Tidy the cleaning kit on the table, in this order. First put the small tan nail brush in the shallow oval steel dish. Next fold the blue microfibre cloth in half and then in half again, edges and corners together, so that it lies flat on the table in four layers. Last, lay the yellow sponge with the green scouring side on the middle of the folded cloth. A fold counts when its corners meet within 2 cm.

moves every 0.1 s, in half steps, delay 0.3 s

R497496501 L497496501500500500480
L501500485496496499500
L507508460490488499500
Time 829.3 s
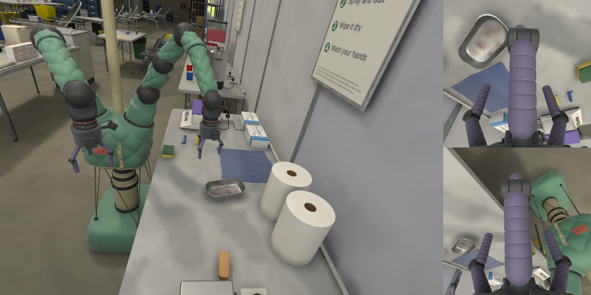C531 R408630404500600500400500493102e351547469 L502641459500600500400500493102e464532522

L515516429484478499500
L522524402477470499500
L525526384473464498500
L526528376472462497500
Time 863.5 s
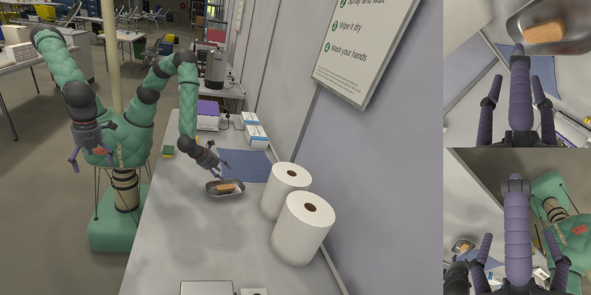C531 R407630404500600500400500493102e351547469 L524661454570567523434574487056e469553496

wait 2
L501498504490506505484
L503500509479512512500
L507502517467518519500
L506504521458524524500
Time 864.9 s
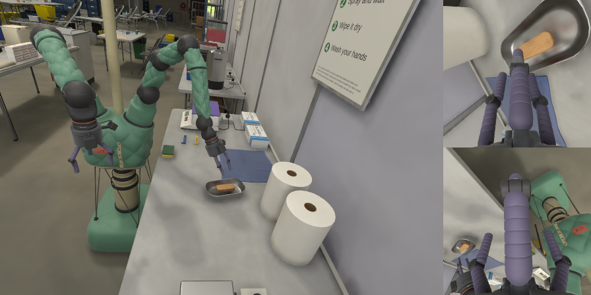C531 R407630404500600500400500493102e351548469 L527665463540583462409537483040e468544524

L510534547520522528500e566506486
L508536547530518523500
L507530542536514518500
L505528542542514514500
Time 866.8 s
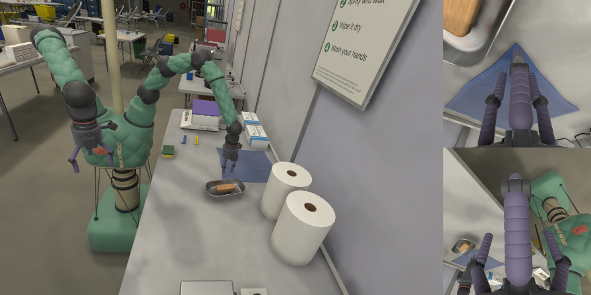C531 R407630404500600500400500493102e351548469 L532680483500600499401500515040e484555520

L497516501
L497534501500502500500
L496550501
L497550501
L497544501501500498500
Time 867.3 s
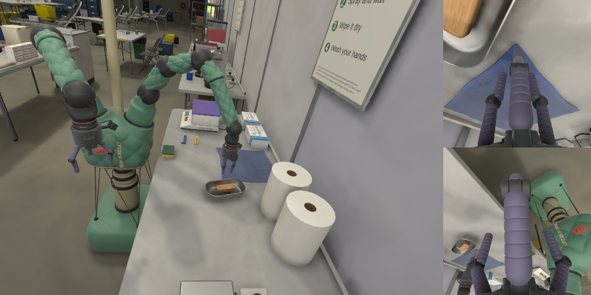C531 R407630404500600500400500493102e351548469 L532682483500600499401500515040e485557519

L497536503
L497520501
L497508501
hold
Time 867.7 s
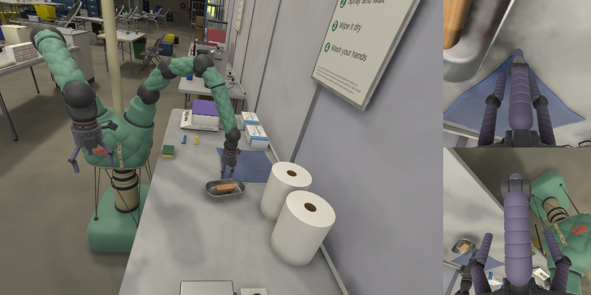C531 R408630404500600500400500493102e351548469 L531691483500600500401500516040e488562517

hold
L497508501499500502490
L497506501499500502490
L497506501499500502490
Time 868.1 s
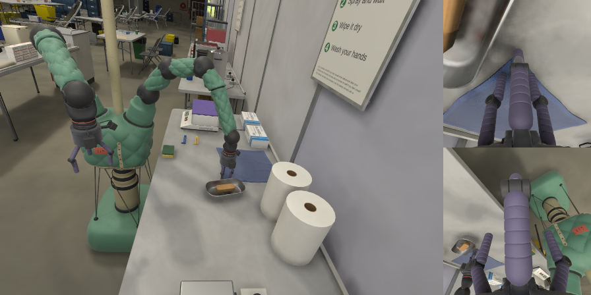C531 R407630404500600500400500493102e351548469 L532692483501600500401501515041e488562517

hold
L493508502500500500490
L493508502500500500490
L493508502499500502490
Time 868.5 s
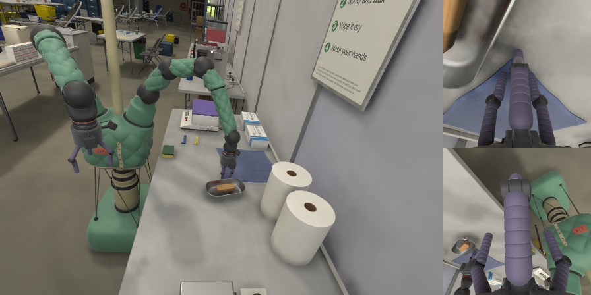C531 R407630404500600500400500493102e352548469 L532691483500600500401500515032e488563517

L493508502499500502490
L493508502499500502490
L493506502499500502490
L493506502499500502491
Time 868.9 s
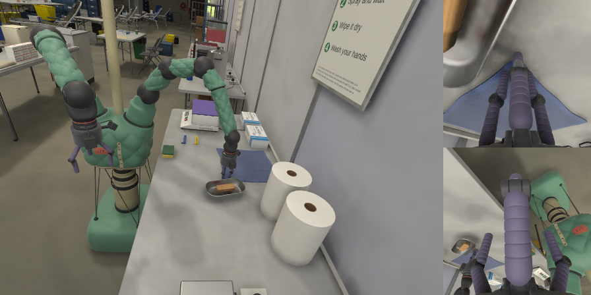C531 R407630404500600500400500493102e351548469 L532692483501600501401501515024e488563517

L493506502499500502493
L493506502499500502494
hold
hold
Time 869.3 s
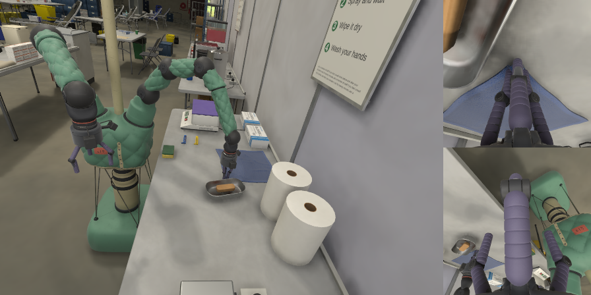C531 R407630404500600500400500493102e351548469 L532692483501600501401500515010e488563517

hold
L498496508494500504500
L503480516489500509500
L517462533480500517500
L532444549474500521500
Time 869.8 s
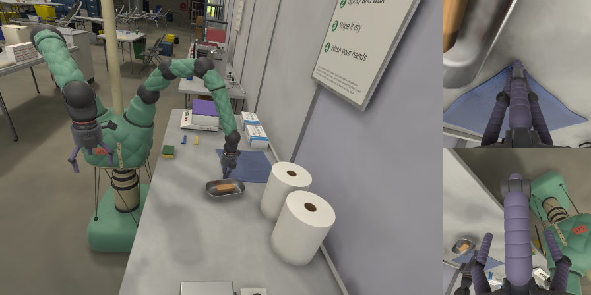C531 R407630404500600500400500493102e351548469 L532692483500600500401500515008e488563517

L546442564471500524500
L555454575472500522500
L559470584475500519500
L559476589475500517500
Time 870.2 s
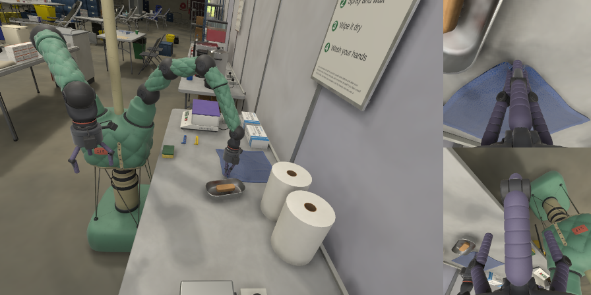C531 R408630404500600500400500493102e351548469 L536686488491599489401493515007e490560524

L556478592478498516500
L551478595480494515500
L545476599484490511500
L538474603487484508500
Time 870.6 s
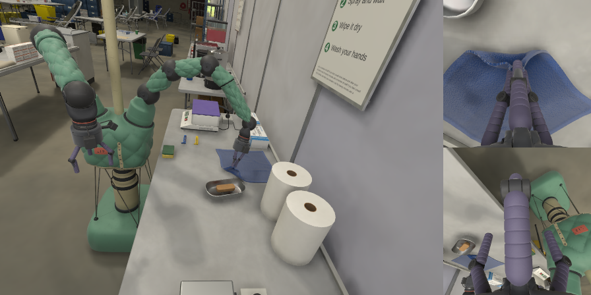C531 R408630404500600500400500493102e351548469 L546681502480595474403484517007e495565534

L531472605489480507500
L524472607492476506500
L520470607492474504500
L515468608495470503500
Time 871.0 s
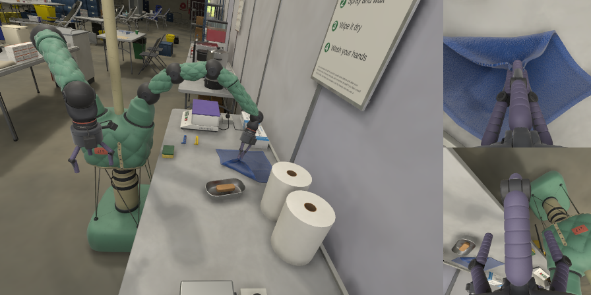C531 R408630404500600500400500493102e351548469 L554677519475590464403479512007e499569544

L509466608495466503500
L503464606497462503500
L498460602497458501500
L494458597497456501500
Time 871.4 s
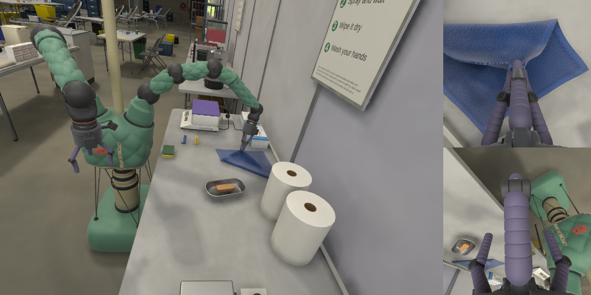C531 R407630404500600500400500493102e351548469 L557673537480588456403476498007e498569553

L489458591500454500500
L486460582500454500500
L478464567502454501500
L472468546502454501500
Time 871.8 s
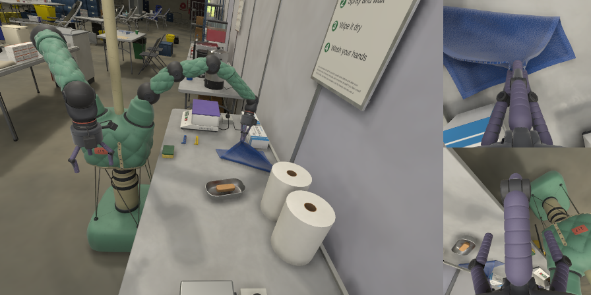C531 R407630404500600500400500493102e351548468 L557666555490587451407475475007e493564561

L467474519502452501500
L459482491504452501500
L450488465504454501500
L443492443506454502500
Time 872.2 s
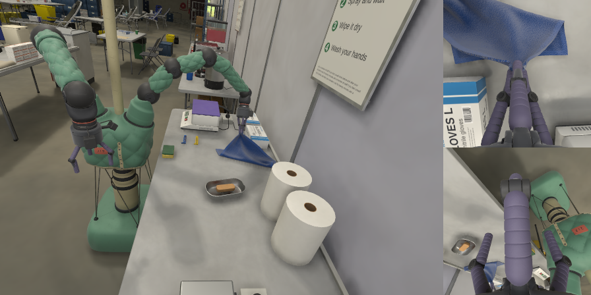C531 R407630404500600500400500493102e351548468 L554661565504587451417475450007e486555563

L440494432506454502500
L438496427506454502500
L436504431503456503500
L435518441503456503500
